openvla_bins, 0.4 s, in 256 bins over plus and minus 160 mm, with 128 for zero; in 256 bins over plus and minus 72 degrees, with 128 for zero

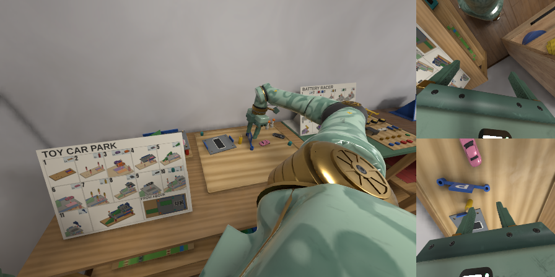R 227 -26 722, -7 80 59, 33 58 -75, 47. L -320 234 155, 1 78 62, -58 51 -63, 110. Base. Head -54 39. Camera 543, 0 -78 -62

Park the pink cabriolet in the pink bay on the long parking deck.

181 120 150 131 124 118 110 128 128 128 128 128 128 255 128 128 128 128 128
